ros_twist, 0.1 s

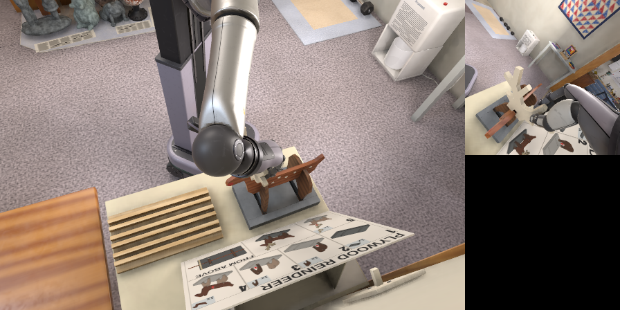R 369 -517 272, -5 7 -100, 60 80 3, 5, tips 13 28 105, 18 47 106, 4 45 105, -11 44 102. Base. Camera 427 -809 794, -19 48 -85, 91 42 4

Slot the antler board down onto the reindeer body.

twist: {linear: {x: 0.000, y: 0.000, z: -0.022}, angular: {x: 0.00, y: 0.00, z: 0.00}}
gripper: {position: 0.000}
thumb: {thumb_x: 0.000, thumb_y: 0.000, thumb_z: 0.000}
index: {index_x: 0.000, index_y: 0.000, index_z: 0.000}
middle: {middle_x: 0.000, middle_y: 0.000, middle_z: 0.000}
ring: {ring_x: 0.000, ring_y: 0.000, ring_z: 0.000}
cmd_vel: {linear: {x: 0.000, y: 0.000}, angular: {z: 0.00}}
